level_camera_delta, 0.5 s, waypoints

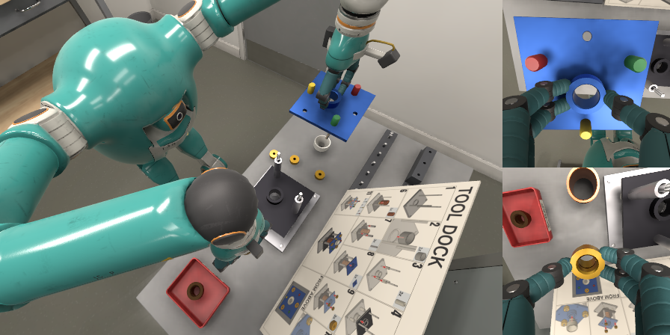R -39 450 74, 1 100 0, 69 -1 72, 27, tips 0 -23 144, 12 22 147, -12 21 146. L 151 376 371, 0 100 0, -61 0 -79, 34, tips 0 27 145, 12 -25 146, -12 -24 145. Base. Camera 634, -5 88 47, 100 6 0

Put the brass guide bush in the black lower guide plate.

R543459590500500500485t500534482i500471488m500474489 L499498500500500500485t500462482i500533485m500531486 B500500500
